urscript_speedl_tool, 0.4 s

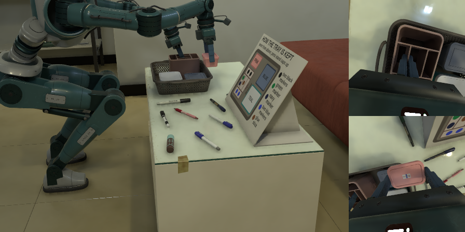R 129 422 1642, 10 99 1, 11 0 -99, 85. L 22 498 1906, 35 94 3, 10 -1 -100, 4. Base. Camera 988, -1 38 92, 100 4 0

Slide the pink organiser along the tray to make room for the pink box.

speedl(in_tool([0.000, 0.000, 0.000, 0.00, 0.00, 0.00]), a=5) # right
rq_move(80) # right
speedl(in_tool([0.006, -0.001, -0.019, 0.00, 0.00, -0.01]), a=5) # left
rq_move(255) # left
set_base([0.000, 0.000, 0.000])
